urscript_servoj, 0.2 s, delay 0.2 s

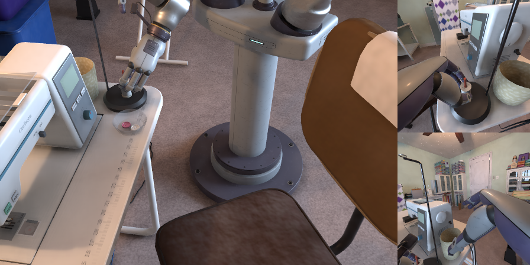R joints -15 21 145 27 -68 15, 510 -212 235, 72 33 -61, 66 -61 45, 106, tips 16 -12 136, 28 115 137, 6 116 138, -18 116 134. L joints -31 57 93 78 -37 -23, 585 -64 66, 30 -41 -86, -83 -55 -3, 22, tips 17 -31 137, 24 -70 138, 5 -69 138, -13 -64 134. Camera 1170 689 753, -56 -47 -69, -63 77 -1
servoj([-0.2658, 0.3696, 2.5247, 0.4715, -1.1801, 0.2640]) # right
rq_move(0) # right
set_thumb([0.016, -0.012, 0.136]) # right
set_index([0.028, 0.115, 0.137]) # right
set_middle([0.006, 0.116, 0.138]) # right
set_ring([-0.018, 0.116, 0.134]) # right
servoj([-0.5483, 0.9908, 1.6163, 1.3691, -0.6422, -0.3962]) # left
rq_move(202) # left
set_thumb([0.017, -0.031, 0.137]) # left
set_index([0.024, -0.070, 0.138]) # left
set_middle([0.005, -0.069, 0.138]) # left
set_ring([-0.013, -0.064, 0.134]) # left

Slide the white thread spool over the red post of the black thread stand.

servoj([-0.5482, 0.9940, 1.6169, 1.3648, -0.6439, -0.3915]) # left
rq_move(188) # left
set_thumb([0.017, -0.028, 0.137]) # left
set_index([0.024, -0.074, 0.138]) # left
set_middle([0.005, -0.072, 0.138]) # left
set_ring([-0.013, -0.067, 0.134]) # left
